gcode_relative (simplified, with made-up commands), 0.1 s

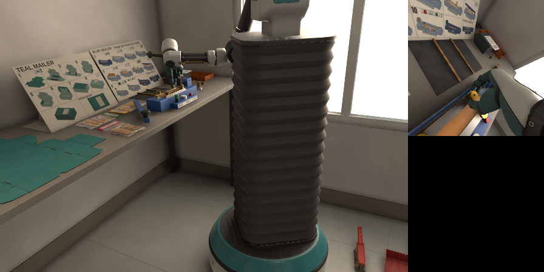R 390 -419 865, 0 0 -100, -15 -99 0, 22, tips 15 28 125, 25 63 126, 7 65 125, -10 41 63, -22 40 58. Base. Camera 405 1292 1277, -9 -92 -38, -99 11 -5

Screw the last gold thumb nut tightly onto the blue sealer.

G91 G1 X-0.7 Y0.2 Z0.3 A0.0 B0.0 C11.5 S32.4
M100 (index) -0.6 1.4 -0.5
M100 (ring) 0.0 0.0 1.9
M100 (little) -0.2 -0.2 1.3
